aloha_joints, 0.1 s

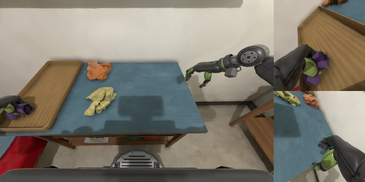R joints 66 73 -59 106 95 -64 -15, 465 -301 904, 0 0 -100, 71 71 0, 60, tips 15 9 124, 21 84 125, 4 84 125, -13 85 122, -28 86 109. L joints 81 100 -103 83 114 -34 -31, 364 621 786, 0 0 -100, -100 1 0, 12, tips 13 -26 124, 21 -54 126, 3 -52 126, -13 -50 123, -28 -49 110. Torso joints 328. Base. Head 0 51. Camera 96 1 1291, 62 0 -78, 0 -100 0
[1.415, 1.744, -1.796, 1.454, 1.984, -0.602, -0.534, 0.13, 0.013, -0.026, 0.124, 0.021, -0.054, 0.126, 0.003, -0.052, 0.126, -0.013, -0.050, 0.123, -0.028, -0.049, 0.110, 1.151, 1.276, -1.026, 1.853, 1.661, -1.112, -0.269, 0.62, 0.015, 0.009, 0.124, 0.021, 0.084, 0.125, 0.004, 0.084, 0.125, -0.013, 0.085, 0.122, -0.028, 0.086, 0.109, 0.328, 0.000, 0.000, 0.000, 0.002, 0.899]

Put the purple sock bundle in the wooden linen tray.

[1.411, 1.742, -1.793, 1.458, 1.974, -0.599, -0.519, 0.00, 0.016, -0.045, 0.120, 0.021, -0.044, 0.122, 0.004, -0.046, 0.123, -0.012, -0.046, 0.121, -0.027, -0.049, 0.109, 1.150, 1.273, -1.026, 1.848, 1.661, -1.113, -0.272, 0.62, 0.015, 0.009, 0.124, 0.021, 0.084, 0.125, 0.004, 0.084, 0.125, -0.013, 0.084, 0.122, -0.028, 0.086, 0.109, 0.328, 0.000, 0.000, 0.000, 0.002, 0.897]
